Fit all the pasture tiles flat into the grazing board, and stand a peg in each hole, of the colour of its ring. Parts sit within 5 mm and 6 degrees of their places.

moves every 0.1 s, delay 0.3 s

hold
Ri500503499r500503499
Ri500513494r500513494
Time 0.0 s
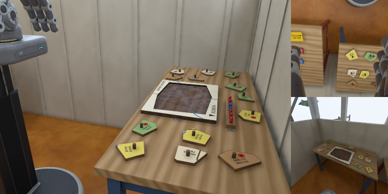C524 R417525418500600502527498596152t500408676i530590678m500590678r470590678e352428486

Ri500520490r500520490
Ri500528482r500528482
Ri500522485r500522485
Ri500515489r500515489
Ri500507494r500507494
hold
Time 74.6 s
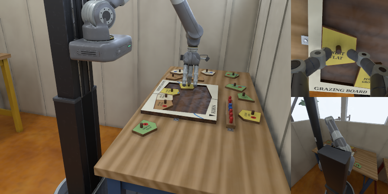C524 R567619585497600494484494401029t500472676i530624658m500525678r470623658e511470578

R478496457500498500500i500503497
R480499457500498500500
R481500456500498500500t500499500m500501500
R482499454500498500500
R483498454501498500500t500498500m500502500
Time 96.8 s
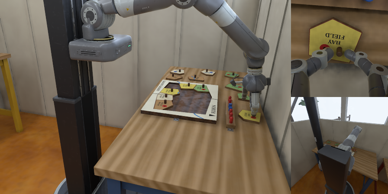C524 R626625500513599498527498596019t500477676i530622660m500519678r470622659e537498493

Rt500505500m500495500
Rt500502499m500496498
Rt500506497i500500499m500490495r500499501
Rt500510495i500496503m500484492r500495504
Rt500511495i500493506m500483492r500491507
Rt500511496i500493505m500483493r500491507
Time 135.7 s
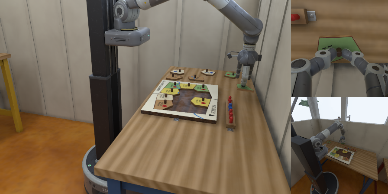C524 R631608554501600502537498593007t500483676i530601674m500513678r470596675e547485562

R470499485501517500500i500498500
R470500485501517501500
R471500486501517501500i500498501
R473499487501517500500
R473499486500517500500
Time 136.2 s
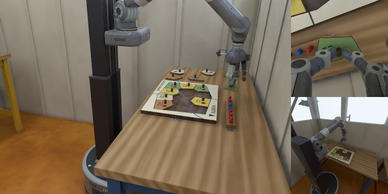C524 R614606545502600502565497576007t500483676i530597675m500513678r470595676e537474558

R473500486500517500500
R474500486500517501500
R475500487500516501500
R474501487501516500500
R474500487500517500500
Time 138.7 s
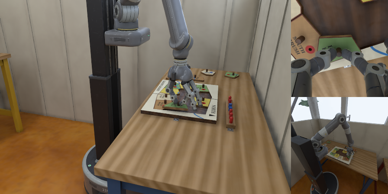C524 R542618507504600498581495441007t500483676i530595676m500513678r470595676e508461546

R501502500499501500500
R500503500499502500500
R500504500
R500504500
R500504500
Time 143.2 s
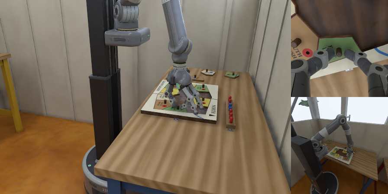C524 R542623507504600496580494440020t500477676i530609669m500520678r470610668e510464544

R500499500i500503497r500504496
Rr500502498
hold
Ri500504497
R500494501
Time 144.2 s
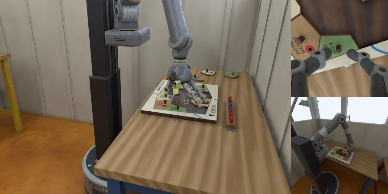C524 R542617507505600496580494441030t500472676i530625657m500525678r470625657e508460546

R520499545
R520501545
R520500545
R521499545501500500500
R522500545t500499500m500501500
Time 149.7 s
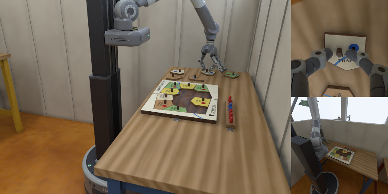C524 R616625670502600499580498440025t500474676i530621660m500523678r470623659e552480648

Rt500506500m500494500
Rt500505500m500495500
Rt500505500m500495500
Rt500506500m500494500
Rt500503499m500496498r500499501
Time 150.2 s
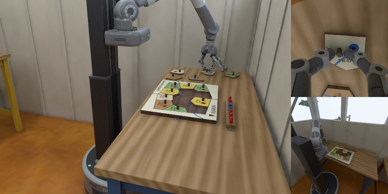C524 R616625670502600499580498440013t500480676i530624657m500517678r470625657e552480648

Rt500506497i500496504m500490495r500495505
Rt500510495i500493506m500483492r500493506
Rt500511495i500493506m500482492r500493506
Rt500511495i500492506r500492506
Ri500492506r500492506
Ri500492506r500492506
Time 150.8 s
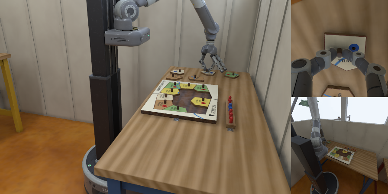C524 R616625670502600499580498440007t500484676i530620661m500514678r470620661e552480648

Ri500492505r500492505
R499494500i500492505r500492505
R499483500i500492505r500493504
R497474494500501500500i500492505r500492504
R494469483500503500500t500510496i500492504
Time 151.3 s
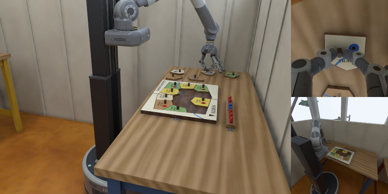C524 R615624670502600499580498440007t500484675i530608669m500514678r470608670e552480648

R491473470500505500500i500495502r500494503
R489484460500507500500i500497501r500494503
R488494455500509500500i500497501
R488498454500510500500
R487499453500510500500
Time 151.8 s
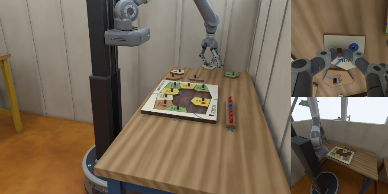C524 R612611660502600499576498435007t500484675i530598675m500514678r470598675e547468643

R485500453499511501500
R485500453499511501500
R487500455500511500500
R487500455500511500500
R487499455499511500500
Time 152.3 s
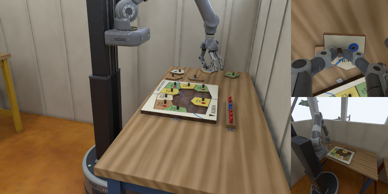C524 R605610634502600499562498422007t500484675i530595676m500514678r470595676e545460631

R487499455499512500500
R486500454499512500500
R486500453500512501500
R486500452500512500500
R485500452499512500500
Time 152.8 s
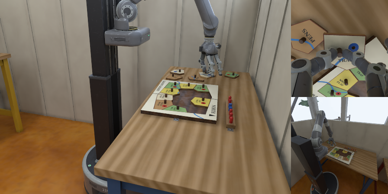C524 R597610608502600498543497410007t500484675i530595676m500514678r470595677e543456620

R484499455499512500500
R485498456499511500500
R486499455500511500500
R486500455500512500500
R486501455499512500500
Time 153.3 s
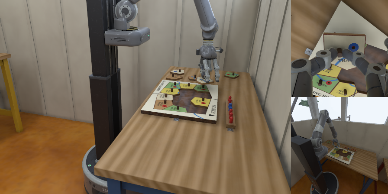C524 R589610582502600497521496402007t500484675i530595676m500514678r470595677e542454606

R487500455499511500500
R488499455500511500500
R487499453500511500500
R487500453499510500500
R487501454499510500500
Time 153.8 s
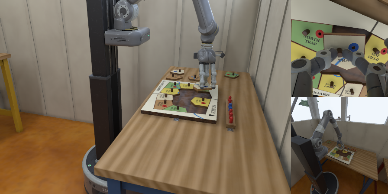C524 R581610556501600496499496400007t500484675i530595676m500514678r470595677e540455593

R486501455499510500500
R486500455499509500500e493508474
R486500455500509500500e493508474
R487504455500508500500
R488510457499507500500
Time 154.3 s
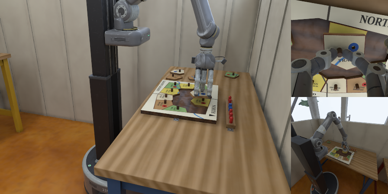C524 R573610530500600495479495402007t500484675i530595676m500514678r470595677e538458580

R490515467499506500500
R494518482499504500500
R498514494
R500506499
hold
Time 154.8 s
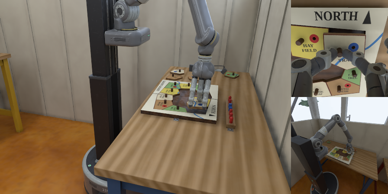C524 R566616508499600495466495406007t500484675i530595676m500514678r470595677e537466566

hold
R500500501
hold
hold
hold
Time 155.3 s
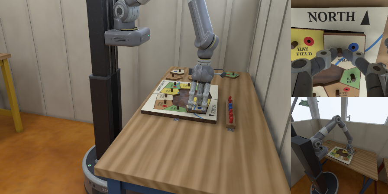C524 R566618508499600495465495406007t500484675i530595676m500514678r470595677e538469564

R500500500
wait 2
R502501500499502502500
R503501500498504503500
R503501501
R501501500
R499501499
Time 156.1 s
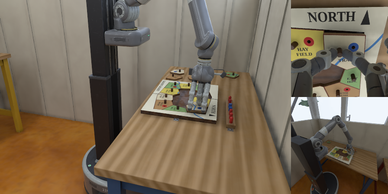C524 R566619508498600494464494407007t500484675i530595676m500514678r470595677e539469565

hold
hold
hold
hold
hold
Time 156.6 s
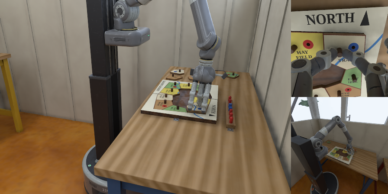C524 R567619508496600493462492408007t500484675i530595676m500514678r470595677e541471566

hold
R499499499
hold
hold
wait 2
R500500501
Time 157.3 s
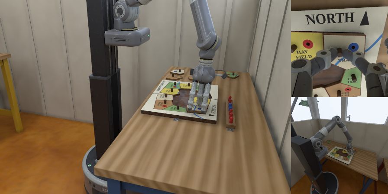C524 R567619507496600493462492408007t500484675i530595676m500514678r470595677e541471566

R500501501
R501501501
R500501500
R500501500m500481492
R500502500
R500502500
R499502500
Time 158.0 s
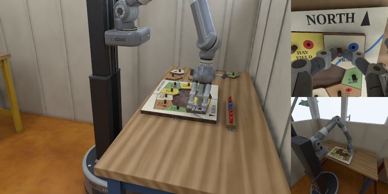C524 R567620508496600493462492408007t500484675i530595676m500514678r470595677e541471566

R499502500
R500503500
R500503500
R500502500
R500501500
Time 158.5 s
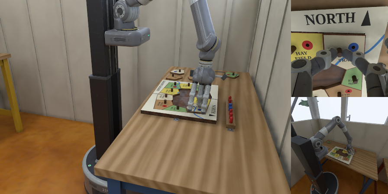C524 R567621508496600493462492408007t500484675i530595676m500514678r470595677e541472566

R500501500
R500502500
hold
R500501500
hold
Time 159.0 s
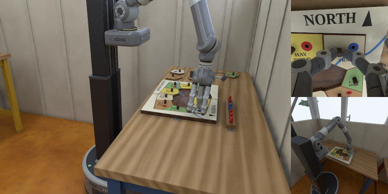C524 R567622508496600493462492408007t500484675i530595676m500514678r470595677e542473565

R500501500
hold
R500500500
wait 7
R501500499
hold
hold
hold
Rt500505498m500490496
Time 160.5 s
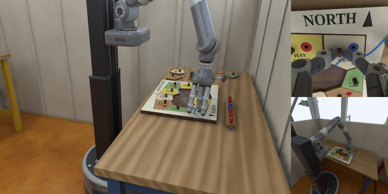C524 R567623507496600493462492408007t500484675i530595676m500514678r470595677e542473565

Rt500501500m500499500
Rt500498500m500501500
Rt500497500m500503500
Rt500497500m500503500
hold
Rm500501500
hold
Rt500494500i500511494m500504500r500511494
R500498500t500493500i500517491r500517491
R500497500t500489500i500517490m500507500r500519489
R500497500t500494500i500515490r500516489
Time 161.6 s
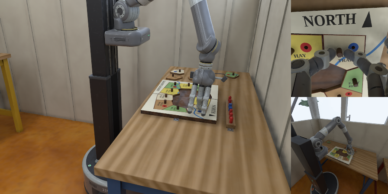C524 R567623507496600493462492408014t500480676i530595676m500518678r470595677e542473565

R500497500t500497500i500513490r500512490
Ri500510492r500510492
Rt500501500i500507495
Rr500504497
hold
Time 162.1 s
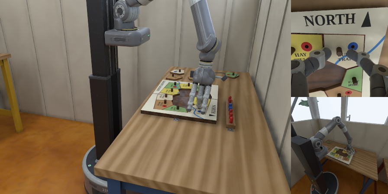C524 R567622507496600493462492408030t500471676i530617663m500525678r470617663e542472566

R500494501
R500484502500498500500
R502479512500497500500
R505480528
R507486540501500500500
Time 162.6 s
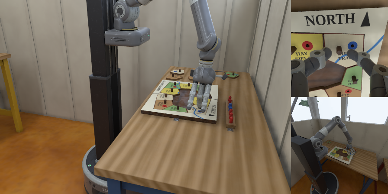C524 R567619507496600493463492408030t500472676i530624657m500526678r470625657e541471566

R508493545
R507497545
R507499545501500500500i500500499
R508501546t500499500m500501500
R509501546501500500500i500501499
